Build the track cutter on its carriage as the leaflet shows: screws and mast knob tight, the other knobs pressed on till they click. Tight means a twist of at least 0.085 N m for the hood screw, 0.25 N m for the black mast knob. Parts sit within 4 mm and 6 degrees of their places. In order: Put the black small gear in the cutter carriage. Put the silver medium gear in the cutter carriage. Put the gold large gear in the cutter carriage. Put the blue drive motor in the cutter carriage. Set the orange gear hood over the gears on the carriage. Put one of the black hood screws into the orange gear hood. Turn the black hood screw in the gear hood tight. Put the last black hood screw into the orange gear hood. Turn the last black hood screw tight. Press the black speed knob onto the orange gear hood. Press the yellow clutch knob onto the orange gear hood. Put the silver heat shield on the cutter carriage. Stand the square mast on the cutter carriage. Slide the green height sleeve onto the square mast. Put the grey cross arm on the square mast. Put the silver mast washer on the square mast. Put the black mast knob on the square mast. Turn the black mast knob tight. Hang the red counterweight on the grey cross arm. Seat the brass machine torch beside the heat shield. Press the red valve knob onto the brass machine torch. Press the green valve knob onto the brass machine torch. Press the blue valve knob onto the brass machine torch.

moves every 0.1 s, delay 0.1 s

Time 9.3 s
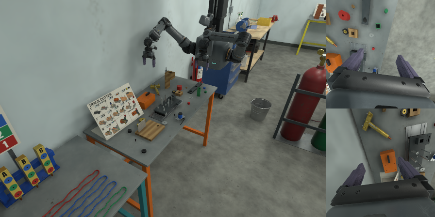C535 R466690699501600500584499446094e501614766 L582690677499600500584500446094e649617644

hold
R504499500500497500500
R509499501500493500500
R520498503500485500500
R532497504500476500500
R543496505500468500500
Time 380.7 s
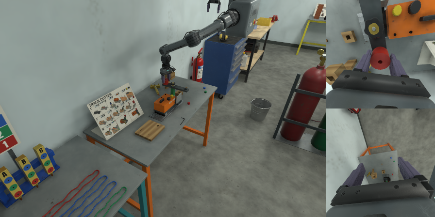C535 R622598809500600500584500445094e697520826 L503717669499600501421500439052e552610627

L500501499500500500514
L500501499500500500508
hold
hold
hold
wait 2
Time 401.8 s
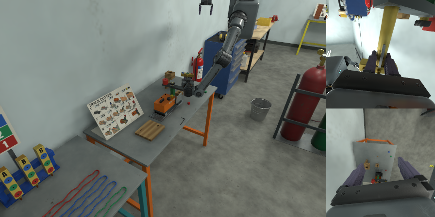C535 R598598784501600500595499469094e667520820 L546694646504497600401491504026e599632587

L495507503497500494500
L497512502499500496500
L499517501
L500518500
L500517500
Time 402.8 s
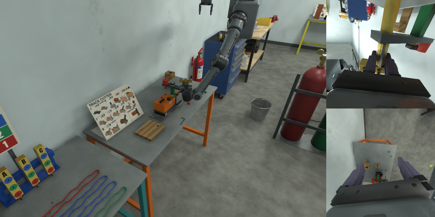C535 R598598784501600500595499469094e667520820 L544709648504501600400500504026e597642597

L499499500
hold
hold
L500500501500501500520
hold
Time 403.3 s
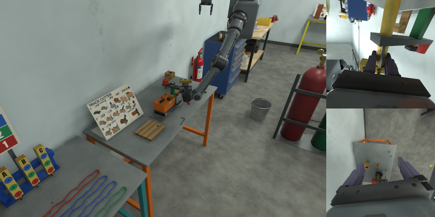C535 R598598784501600500595499469094e667520820 L544710648504502600400500504026e597643597

hold
hold
hold
hold
L499498499
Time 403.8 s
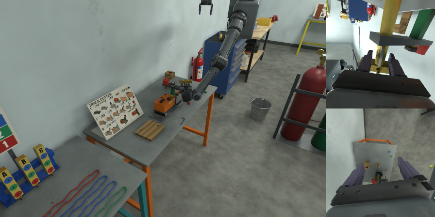C535 R598598784501600500595499469094e667520820 L544710648505502600400500505046e597643597

L499499496
L499499492
L500499484
L500499478
L500499475
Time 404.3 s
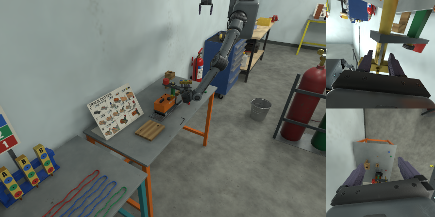C535 R598598784500600500595500469094e667520820 L544710643504502600400500504045e597643598

L500498476e502504504
L499498482e501503504
L499499488e500501502
L500500495e500501502
hold
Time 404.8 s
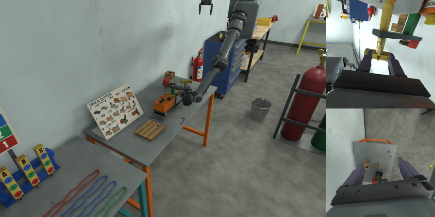C535 R598598784500600500595500469094e667520820 L543709634504502600400500504046e598645599

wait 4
L500501500
hold
hold
L500500500
hold
hold
L500497500
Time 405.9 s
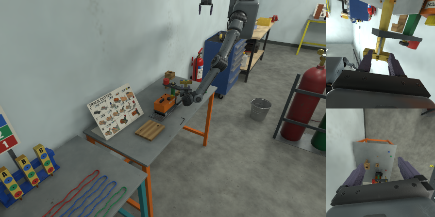C535 R598598784500600500595500469094e667520820 L543710634505502600400500505046e598645600

L500492500
L500485500
L500480500499499500500
L499476500498498499500
L499475502496496496500
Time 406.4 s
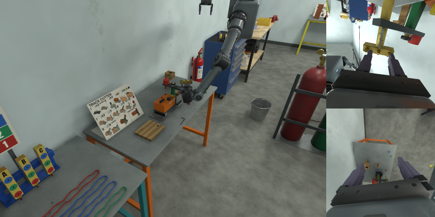C535 R598598784500600500595499469094e667520820 L543701634503503600400501503046e600636590

L497478505492492493500
L497484506489488490500e493435469
L497490505485483486500
L499496506480480483500
L500499506477478481518
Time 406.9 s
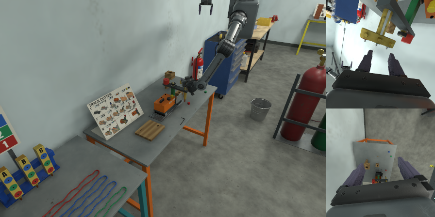C535 R598598784500600500595500469094e667520820 L542693637484524596404517479046e598610577

L500499507476477480500
L501497508475477479500
L501496507475476479500
L501496506475476479500
L503496506475477479500
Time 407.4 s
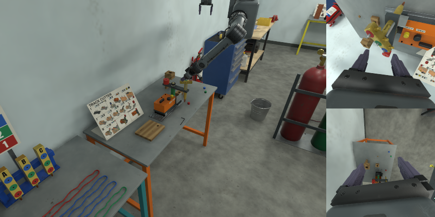C535 R598598784501600500595499469094e667520820 L542692641466572561434529430064e607586569

L503495505476477480500
L503495505477478481500
L503495505478479482500
L503495505479480483500
L503497505481481483500e445533540
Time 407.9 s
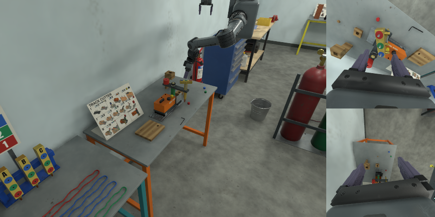C535 R598598784501600500595500469094e667520820 L545689643482598512477508403064e596594574

L503502505485485486500e451513538
L502506504489490491500e463496529
L501510501494495495500e478493518
L501513500497498498500e489497510
L501511500e496501504
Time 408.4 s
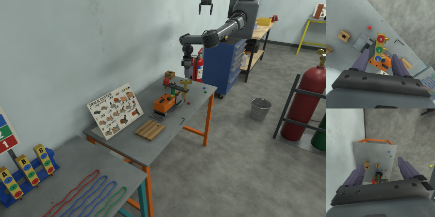C535 R598598784501600500595499469094e667520820 L546693644499599489497489401064e574600591

L500507501e497499503
hold
hold
L500500500
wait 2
L500502499501500500500
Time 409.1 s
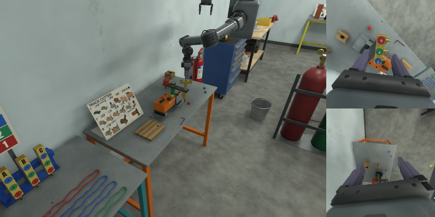C535 R598598784501600500595500469094e667520820 L546694644499599489497489401064e573600591

L500504498501499500500
L500507497502498500500
L499510497502498501500
L500513496502498501500
L500516497
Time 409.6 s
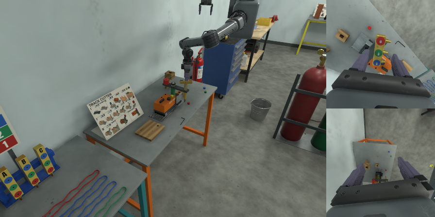C535 R598598784500600500595500469094e667520820 L546698643499600491500491400064e575600590

L499517498
L499517499
L500512499
L501507499
L500504500
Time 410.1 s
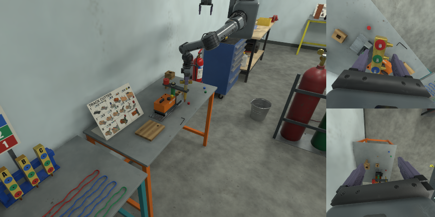C535 R598598784501600500595500469094e667520820 L546706642499600492500492400064e575603590

hold
hold
L500499500500500500460
L500499500500500500460
L500500500500500500460
hold
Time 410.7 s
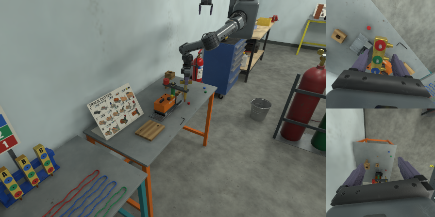C535 R598598784500600500595500469094e667520820 L546707642499600492500492400064e575604590

L500500500500500500460
L500500500500500500460
L500500500500500500490
L500500500500500500490
L500500500500500500490
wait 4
L500499500501503500500
L499499500502507500500
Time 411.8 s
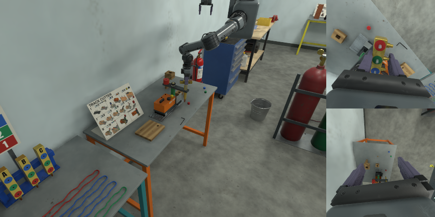C535 R598598784500600500595500469094e667520820 L546707642499600492500492400044e575604590

L499497499502512499500
L498496499503516499500
L498495498504517499500
L498495498503518499500
L499495498502520498500
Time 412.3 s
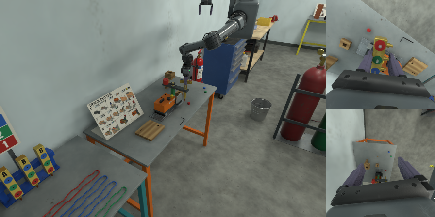C535 R598598784501600500595499469094e667520820 L545706641498600498474497404044e578602588

L498494499502523498500
L499495500502528499500
L499497502501532500500e498495501
L500497502500534500500
L500497502500534499500
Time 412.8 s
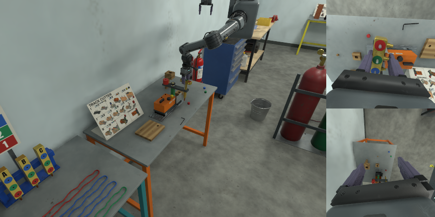C535 R598598784500600500595500469094e667520820 L544705642499600501429500429044e579601587

L500497502500534499500
L500497502500534499500
L500497502500535499500
L500497502500535499500
L501495502500534499500
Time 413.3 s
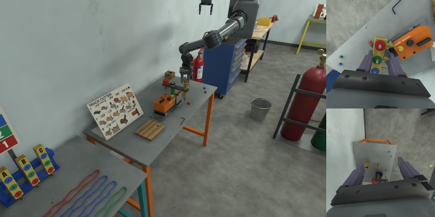C535 R598598784501600500595500469094e667520820 L543705643499600501401499488044e578600587

L500495502499534499500e495497504
L500496502499534499500e495497504
L500497501500531499500e497498503
L500497500500523499500
L500497500500514499500
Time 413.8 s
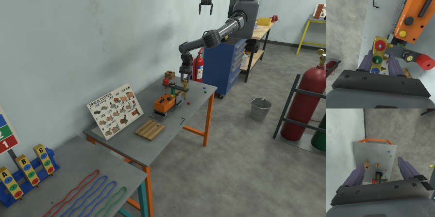C535 R598598784500600500595500469094e667520820 L543704645500600501413500550044e576599588

L500497500500507500500
hold
hold
hold
L500497500499500499500
L500498500
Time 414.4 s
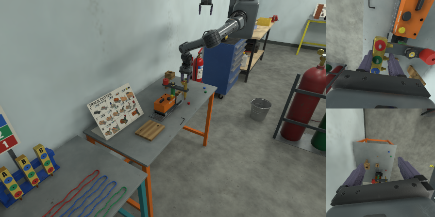C535 R598598784501600500595499469094e667520820 L543704645500600501417500555044e576599588

L500499499498500499500
L500501499497500499500
L500503499
L500503499
L500503498
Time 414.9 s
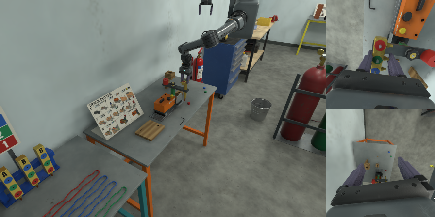C535 R598598784501600500595499469094e667520820 L543706645500600498417501555044e575600590

L501503499
L501502499
L501500499
hold
L501498499
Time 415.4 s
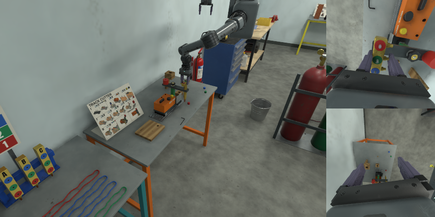C535 R598598784501600500595500469094e667520820 L543708645500600498417501555044e575601591

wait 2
L501501499
L501505499
L501510499
L501515499
L500517498
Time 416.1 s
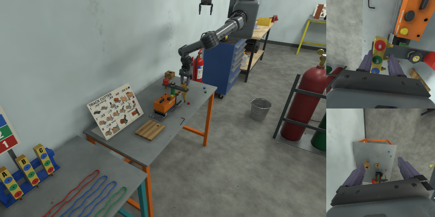C535 R598598784501600500595500469094e667520820 L543713645500600498417501555044e574604592

L500516498e494506508
L500512498e494504508
L500507499
L500503499
L500501499
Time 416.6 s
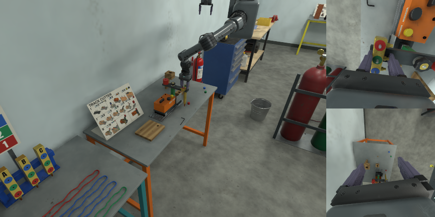C535 R598598784501600500595500469094e667520820 L543721645501600498417502555044e572606595

hold
hold
L500497500
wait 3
L500500500500500500514
L500500500500500500509
hold
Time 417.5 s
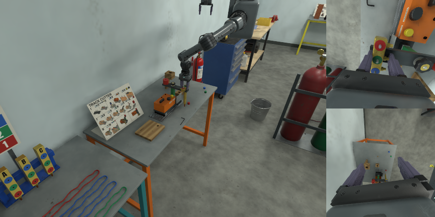C535 R598598784500600500595500469094e667520820 L543721645501600498417502555044e572606595

hold
hold
hold
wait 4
L500500499
L501500499
